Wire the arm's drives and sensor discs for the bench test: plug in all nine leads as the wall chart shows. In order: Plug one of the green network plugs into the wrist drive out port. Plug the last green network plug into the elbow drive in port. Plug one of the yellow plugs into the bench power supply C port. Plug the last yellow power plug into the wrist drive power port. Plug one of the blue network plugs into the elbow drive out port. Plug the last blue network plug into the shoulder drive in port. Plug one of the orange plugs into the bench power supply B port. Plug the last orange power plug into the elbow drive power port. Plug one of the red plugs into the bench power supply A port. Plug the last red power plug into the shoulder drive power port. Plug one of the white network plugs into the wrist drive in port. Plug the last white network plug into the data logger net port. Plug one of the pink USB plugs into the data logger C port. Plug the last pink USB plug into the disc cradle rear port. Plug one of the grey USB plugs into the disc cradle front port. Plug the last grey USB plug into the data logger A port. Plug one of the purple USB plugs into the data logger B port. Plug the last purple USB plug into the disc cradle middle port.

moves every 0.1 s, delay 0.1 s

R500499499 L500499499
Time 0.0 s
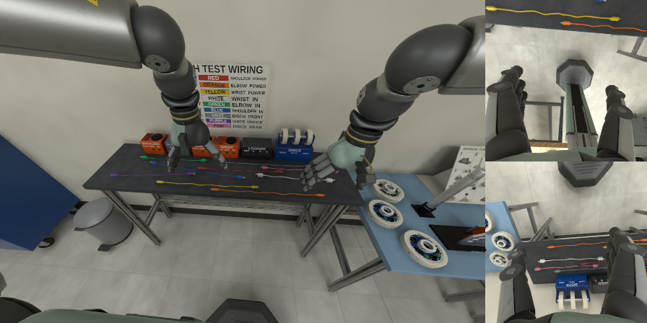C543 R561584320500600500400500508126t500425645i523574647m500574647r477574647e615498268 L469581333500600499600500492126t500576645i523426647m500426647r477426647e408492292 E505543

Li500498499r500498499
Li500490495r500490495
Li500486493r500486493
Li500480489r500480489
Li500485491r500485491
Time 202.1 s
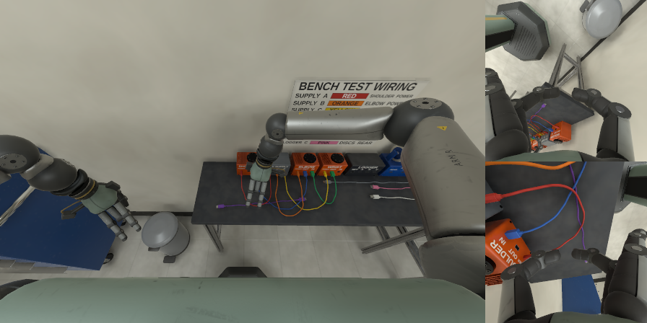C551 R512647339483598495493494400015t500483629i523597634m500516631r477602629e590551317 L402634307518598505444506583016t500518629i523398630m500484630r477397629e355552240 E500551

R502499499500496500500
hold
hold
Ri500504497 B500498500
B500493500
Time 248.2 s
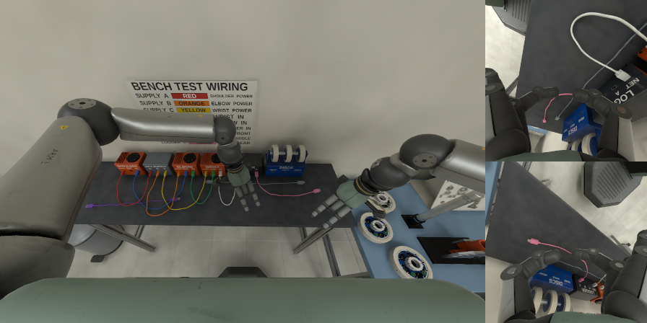C551 R583636312483598509428494431016t500483629i523603629m500516631r477599633e643551255 L504647335518598500464506593018t500519629i523398630m500482631r477397629e420552320 E500551

R540491475499487499500 L544504512501503500500
R530492482499490499500 L534503510
R519495489500494499500 L522502507501501499500
R508497494 L510501503
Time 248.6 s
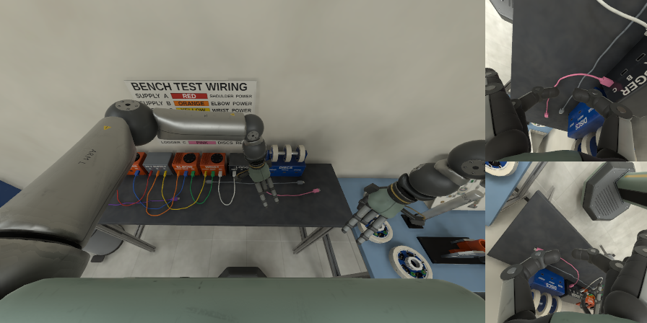C551 R599633304482598506440494420016t500483629i523603629m500516631r477599633e645550236 L521649340518598500467506594018t500519629i523398630m500482631r477397629e439555323 E500551

R501498498500499500500
L498499499500500500500
hold
hold
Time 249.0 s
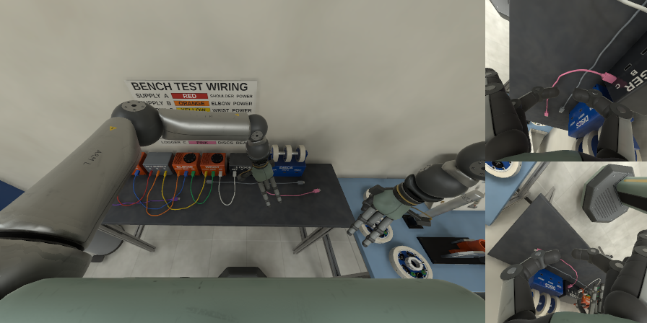C551 R601632303482598506442494419016t500483629i523603629m500516631r477599633e646550233 L523649341518598500467506594018t500519629i523398630m500482631r477397629e442555323 E500551

hold
L499499499
R497499499 L497499499
hold
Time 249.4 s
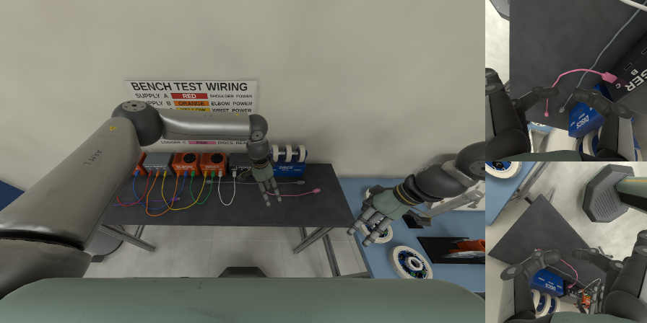C551 R600632303482598506441494419016t500483629i523603629m500516631r477599633e645550234 L523649341518598500467506594018t500519629i523398630m500482631r477397629e442555323 E500551

hold
hold
hold
B500498500
B500490500
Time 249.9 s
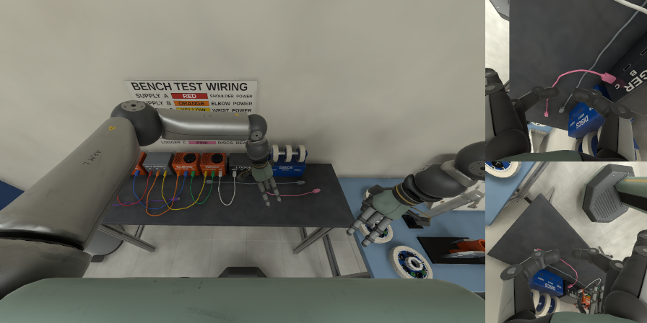C551 R600632303482598506441494419016t500483629i523603629m500516631r477599633e646550234 L523649341518598500467506594018t500519629i523398630m500482631r477397629e442555323 E500551

R499499499 B500479500
B500469500
L504500499 B500460500
B500452500
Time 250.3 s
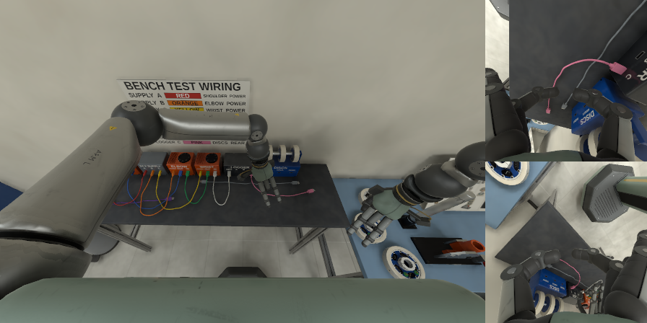C551 R601632303482598506441494419016t500483629i523603629m500516631r477599633e645550234 L523649341518598500467506594018t500519629i523398630m500482631r477397629e442555323 E500551

R501500499500500500500 B500447500
B500445500
B500444500
L497499499 B500445500
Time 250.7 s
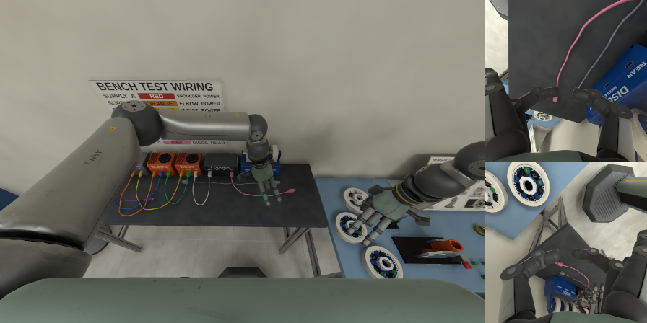C551 R600633303482598506441494419016t500483629i523603629m500516631r477599633e642550234 L523649341518598500467506594018t500519629i523398630m500482631r477397629e439555323 E500551

B500447499
B500453499
B500460500
B500469500
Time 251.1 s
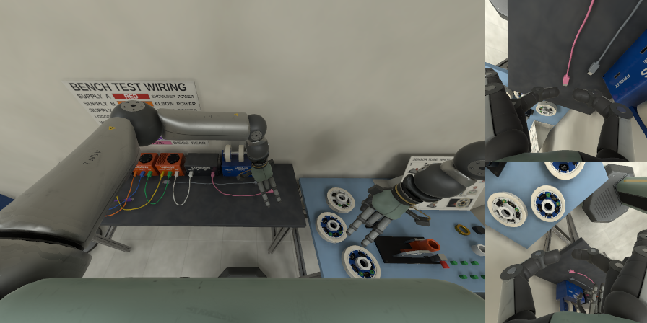C551 R599633303482598506441494419016t500483629i523603629m500516631r477599633e642550234 L522649341518598500467506594018t500519629i523398630m500482631r477397629e438555323 E500551

B500479500
B500490500
hold
hold
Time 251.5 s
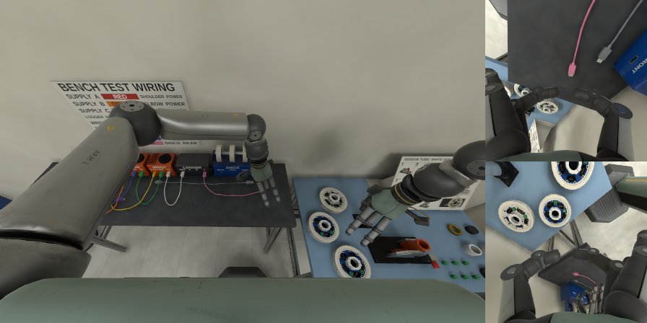C551 R599633303482598506442494419016t500483629i523603629m500516631r477599633e644550235 L521649341518598500467506594018t500519629i523398630m500482631r477397629e440555323 E500551

hold
hold
hold
hold
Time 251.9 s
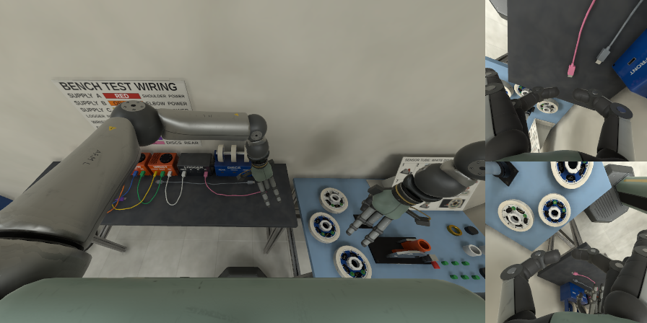C551 R600632303482598506441494419016t500483629i523603629m500516631r477599633e646550234 L523649341518598500467506594018t500519629i523398630m500482631r477397629e442555323 E500551

hold
hold
hold
L498506500
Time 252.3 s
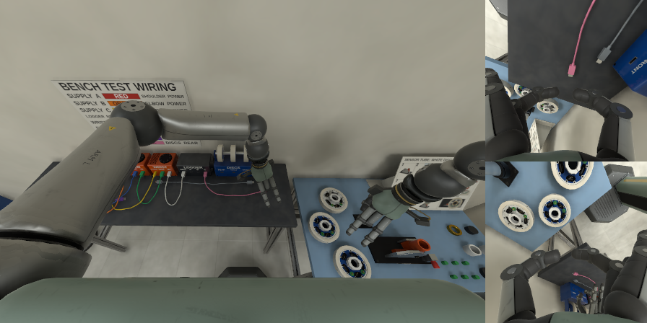C551 R600632303482598506441494419016t500483629i523603629m500516631r477599633e646550234 L522649341518598500467506594018t500519629i523398630m500482631r477397629e442555323 E500551

L498514501
L497522503
L497526504
L497522503
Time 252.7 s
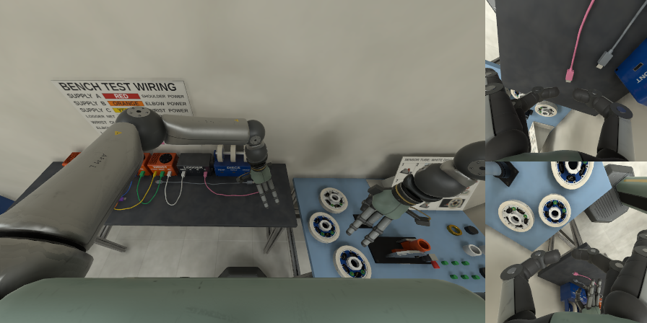C551 R600632303482598506441494419016t500483629i523603629m500516631r477599633e645550234 L522657342518598500467506594018t500519629i523398630m500482631r477397629e442559323 E500551

L497516501
L498509500
L499503499
L499500499
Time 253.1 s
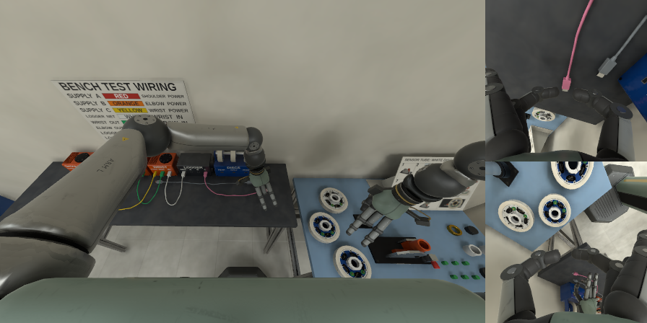C551 R600632303482598506441494419016t500483629i523603629m500516631r477599633e646550234 L521663343518598500467506594018t500519629i523398630m500482631r477397629e443563322 E500551

hold
hold
hold
L499506499500502499500t500499500m500502500
L499514498500505499500
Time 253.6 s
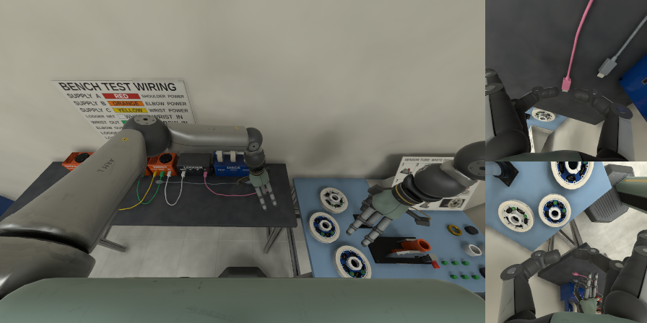C551 R600632303482598506441494419016t500483629i523603629m500516631r477599633e646550234 L521663343518598500467506594018t500519629i523398630m500482631r477397629e443563322 E500551

L498520498500505499500
L498521498501504500500
L498517499
L499511499500501500500
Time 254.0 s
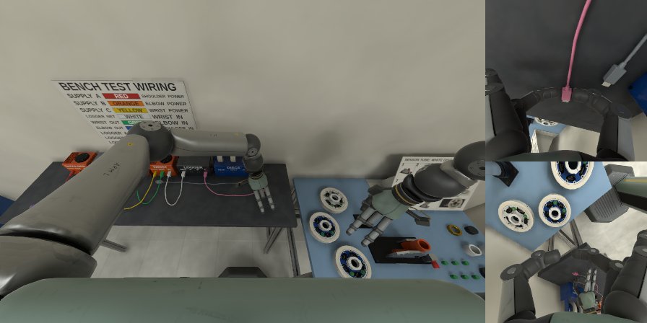C551 R600632303482598506441494419016t500483629i523603629m500516631r477599633e646550234 L521671343519598499474506596016t500518629i523398630m500484631r477397629e444568321 E500551

L499505499
hold
hold
L498500498t500498501m500504500
